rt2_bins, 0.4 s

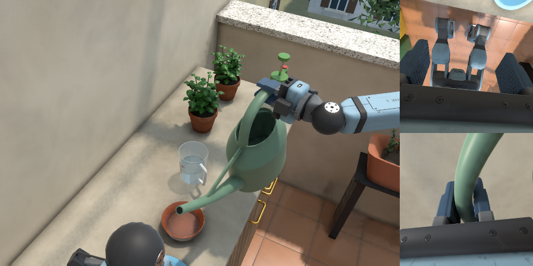R 508 -518 458, 98 -20 0, 2 8 -100, 20. L 511 32 365, 0 0 -100, 0 -100 0, 94. Camera 345 221 986, 30 -67 -68, -90 -44 5

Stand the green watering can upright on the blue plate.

0 136 149 129 135 125 152 255 128 128 128 128 128 128 0
